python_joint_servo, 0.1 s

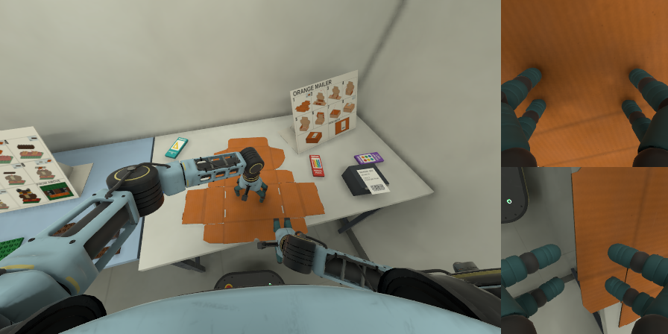R joints -4 43 -61 134 -5 -85 70, 268 -125 15, 38 -1 -93, 93 -1 38, 38, tips 19 -27 112, 19 27 112, -19 28 112, -19 -28 112. L joints 64 4 -95 68 68 -75 -43, 452 -30 16, 0 0 -100, 35 94 0, 85, tips 19 51 131, 19 -50 131, -19 -51 131, -19 50 131. Torso joints 761. Base. Head -4 54. Camera 124 -6 652, 59 -4 -81, -7 -100 0
right.servo_j([-0.070, 0.754, -1.063, 2.334, -0.090, -1.486, 1.222])
right.gripper.move(0.038)
right.move_thumb(0.019, -0.027, 0.112)
right.move_index(0.019, 0.027, 0.112)
right.move_middle(-0.019, 0.028, 0.112)
right.move_ring(-0.019, -0.028, 0.112)
left.servo_j([1.121, 0.074, -1.656, 1.181, 1.190, -1.303, -0.745])
left.gripper.move(0.085)
left.move_thumb(0.019, 0.051, 0.131)
left.move_index(0.019, -0.050, 0.131)
left.move_middle(-0.019, -0.051, 0.131)
left.move_ring(-0.019, 0.050, 0.131)
torso.move(0.761)
base.move(0.000, 0.000, 0.000)
head.move(-0.070, 0.937)

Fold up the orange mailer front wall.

right.servo_j([-0.059, 0.746, -1.060, 2.293, -0.082, -1.452, 1.214])
right.gripper.move(0.039)
right.move_thumb(0.019, -0.027, 0.111)
right.move_index(0.019, 0.028, 0.112)
left.servo_j([1.113, 0.073, -1.662, 1.170, 1.185, -1.292, -0.750])
left.gripper.move(0.083)
left.move_thumb(0.019, 0.049, 0.131)
left.move_middle(-0.019, -0.050, 0.131)
